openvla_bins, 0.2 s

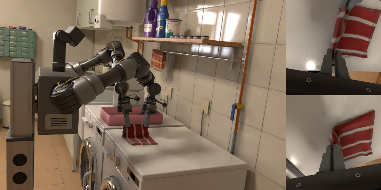R 16 168 1592, -22 98 2, 31 8 -95, 4. L -84 165 1560, 14 99 9, 31 4 -95, 7. Base. Camera 1375, 8 -98 -18

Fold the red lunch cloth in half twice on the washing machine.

124 136 141 133 128 129 0 124 136 140 133 128 129 15 128 128 128
